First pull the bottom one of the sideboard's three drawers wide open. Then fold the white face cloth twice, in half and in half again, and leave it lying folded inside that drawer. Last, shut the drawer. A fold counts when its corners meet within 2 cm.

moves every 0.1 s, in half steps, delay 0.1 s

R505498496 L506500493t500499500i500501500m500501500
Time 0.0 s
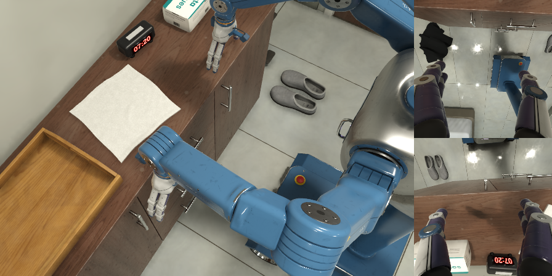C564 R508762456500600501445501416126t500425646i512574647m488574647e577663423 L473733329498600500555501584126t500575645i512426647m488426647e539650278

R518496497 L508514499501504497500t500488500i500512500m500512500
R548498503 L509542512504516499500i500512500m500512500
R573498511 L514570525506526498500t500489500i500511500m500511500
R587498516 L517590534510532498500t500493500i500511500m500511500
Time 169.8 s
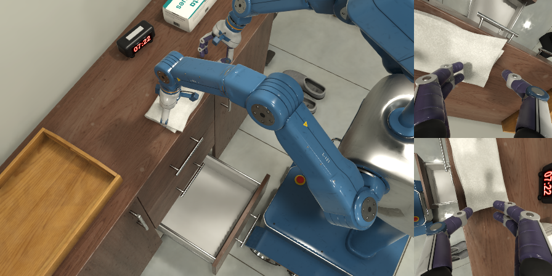C564 R497766453453588488427469561036t500473645i512526647m488526646e589674422 L463773407486599502487501401069t500543646i512458647m488457647e536684358

L492506486511422489500
L491508488509426490500
L491508488508432493500
L495508491506446493500
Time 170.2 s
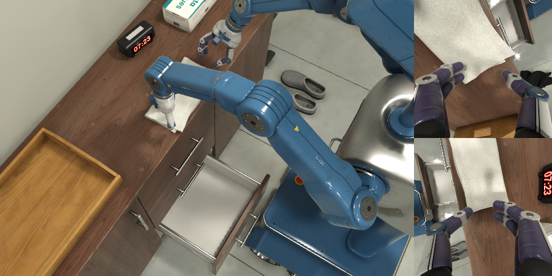C564 R497766453453588488427469561036t500473645i512526647m488526646e589674422 L460775404493600504545507411069t500543646i512458647m488457647e531687356

L499504492505462496500
L502500495504480499500
hold
hold
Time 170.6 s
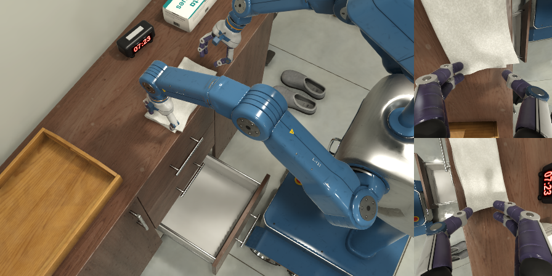C564 R497766453454588488427469561036t500473645i512526647m488526646e589674422 L459776403495600505570507429069t500543646i512458647m488457647e528689355

L505508496
L505518496
L505522496
L505520496
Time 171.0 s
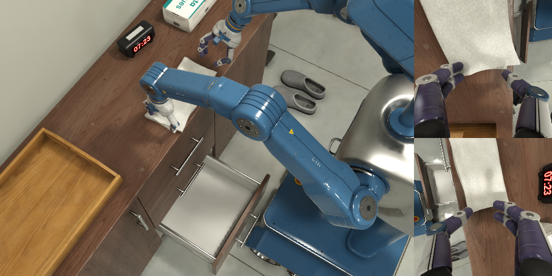C564 R497766453453588488427469561036t500473645i512526647m488526646e589674422 L459778403495600506570508429069t500543646i512458647m488457647e528689355

L507514495
L507506497
L507500502
L508498503
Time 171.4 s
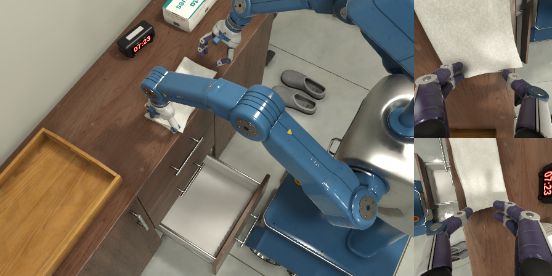C564 R497766453454588488427469561036t500473645i512526647m488526646e589674422 L459782403495600505570508429069t500543646i512458647m488457647e528690356

hold
hold
hold
L506500498
L506504498
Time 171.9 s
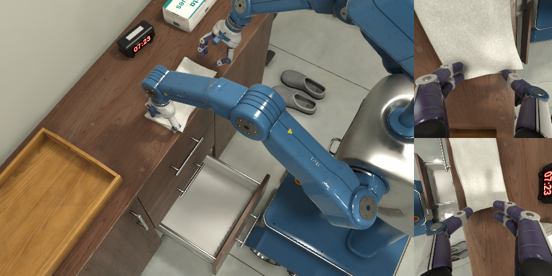C564 R497766453453588488427469561036t500473645i512526647m488526646e589674422 L459782404495600506570508429069t500543646i512458647m488457647e528691356

L506508498
L503508497
L505498496
R503500497
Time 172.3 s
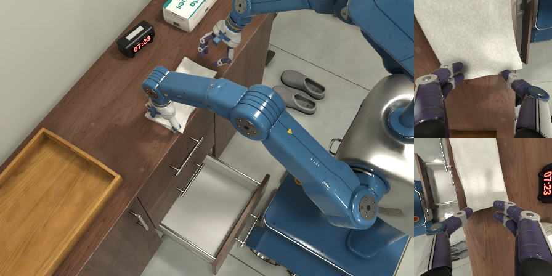C564 R497766453453588488427469561036t500473645i512526647m488526646e589674422 L459783404495600505570508429069t500543645i512458647m488457647e527691356

hold
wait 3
L504500499
hold
L504502499497500499500t500501500
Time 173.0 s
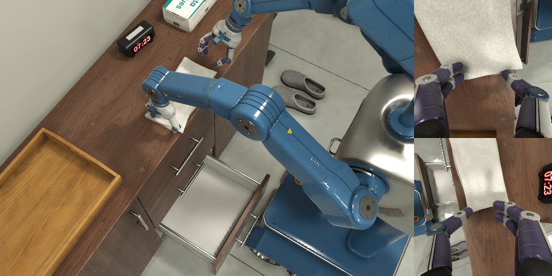C564 R497766454453588488427469561036t500473645i512526647m488526646e589674422 L459782404495600505570508429069t500543646i512458647m488457647e528691356

L504504499
hold
hold
Lt500509500i500490500m500491500
L505502496499500498500t500511500i500489500m500489500
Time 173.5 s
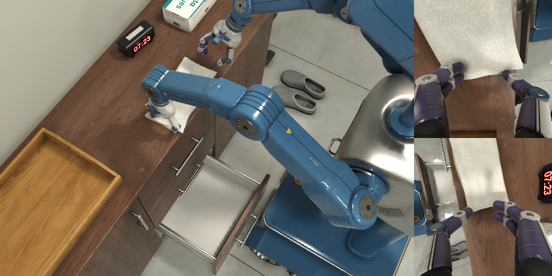C564 R497766453453588488427469561036t500473645i512526647m488526646e589674422 L459783404495600504570506429069t500544645i512458647m488458647e527692357

Lt500512499i500488499m500489499
L502502499t500508499i500492499m500491499
L499502503t500505499
Lt500499500
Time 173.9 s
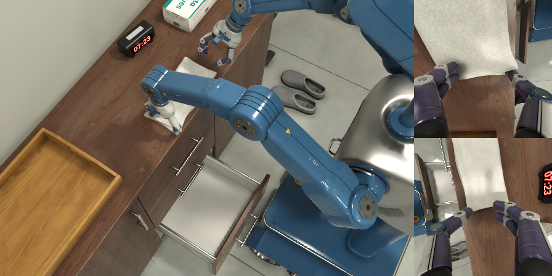C564 R497766453453588488427469561036t500473645i512526647m488526646e589674422 L459783404496600504570505429091t500555645i512447646m488447646e527693357

L500500500t500496501i500499500m500499500
L500500500
L502502499499500498500t500493501i500504501m500504501
Lt500487500i500510501m500510501
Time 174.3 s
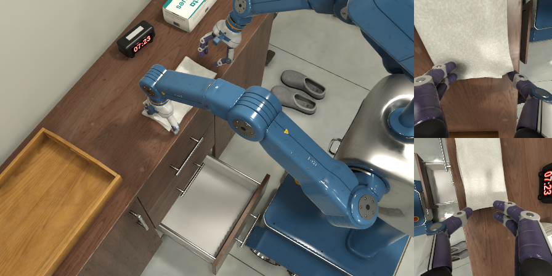C564 R497766453453588488427469561036t500473645i512526647m488526646e589674422 L458783405496600504570505429092t500554645i512445646m488444646e526694357

Lt500481499i500515501m500515501
L506504498t500484499
Lt500492499i500509500m500510500
Lt500499500i500505500m500505500
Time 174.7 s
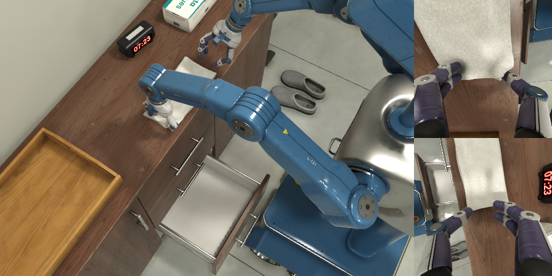C564 R497766454453588488427469561036t500473645i512526647m488526646e589674422 L458783405496600504570505429065t500537645i512455647m488454647e526695358

Lt500497500i500509500m500509500
Lt500499500i500507500m500506500
L507502495503500501500i500505500
L508498493507500506500i500504500m500504500
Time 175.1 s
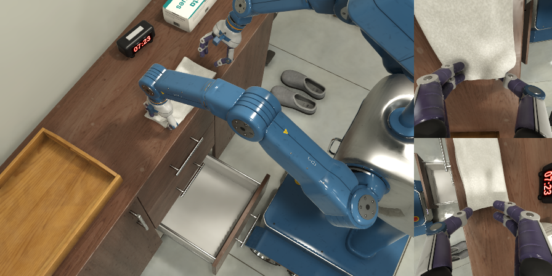C564 R497766454453588488427469561036t500473645i512526647m488526646e589674422 L458783405496600504570506429056t500534645i512461647m488460647e526695357

L508494493510500509500
L507492495511500511500t500501501
L505492496510500509500
L505494496507500506500
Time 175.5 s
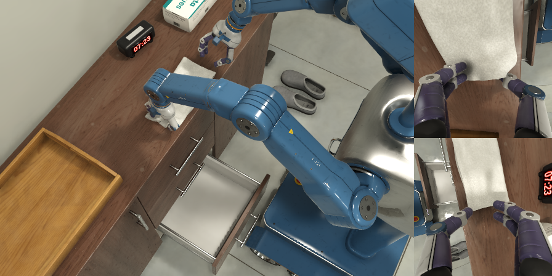C564 R497766453454588488427469561036t500473645i512526647m488526646e589674422 L458782405490599511569515430054t500534645i512464647m488463647e529689355

Lt500499500i500501500m500501500
Lt500499500
hold
Lm500501500
Li500501500
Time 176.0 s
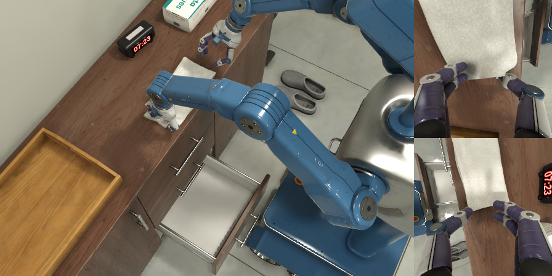C564 R497766454453588488427469561036t500473645i512526647m488526646e589674422 L458782405487598513569519430052t500534645i512465647m488464647e530687354

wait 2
L506496493
L510496488
R505498496 L511492483
L509490479
L507484480497500497500
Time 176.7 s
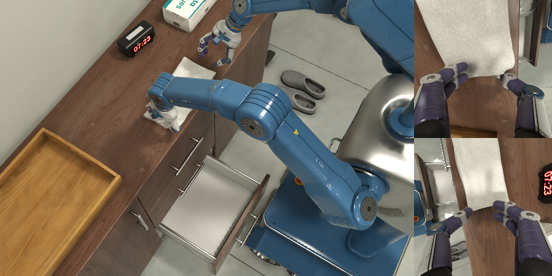C564 R497766454454588488427469561036t500473645i512526647m488526646e589674422 L459781403487598514569519430052t500534645i512465647m488464647e530685353

L503474486493500494500t500508500i500494500m500495500
L498466494491500493500t500518500i500484500m500485500
L499474498493500494500t500517500m500485500
L502488499497500497500
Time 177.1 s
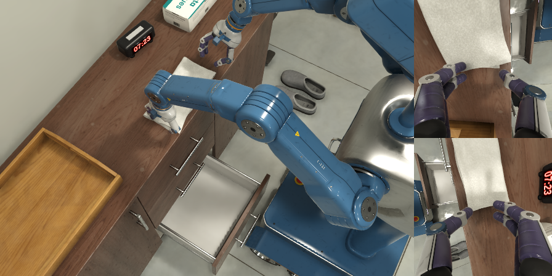C564 R497766454453588488427469561036t500473645i512526647m488526646e589674422 L459776400491599510570513429065t500541646i512459647m488459647e530684352

hold
hold
R505498496 L504506505493492494500
L503514514489484487500
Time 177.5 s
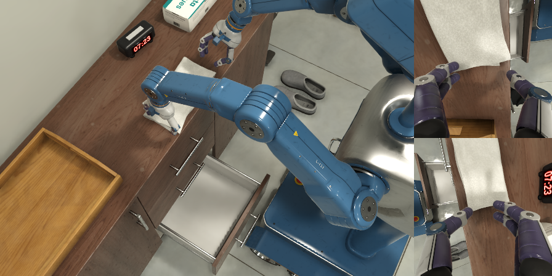C564 R497766454453588488427469561036t500473645i512526647m488526646e589674422 L459775400492599508570511429085t500552646i512450647m488449647e530685352

R504500499 L505520519489480489500
L507522519493482494500
L507516512499488498500
L506512504500492500500
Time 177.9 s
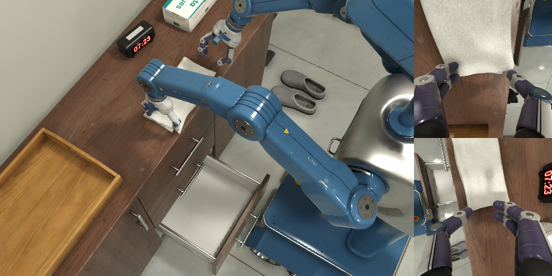C564 R497766454454588488427469561036t500473645i512526647m488526646e590674422 L459779404499600500579501438085t500552646i512450647m488449647e526694358

L503506501
L501504502
L497500503
L495498504
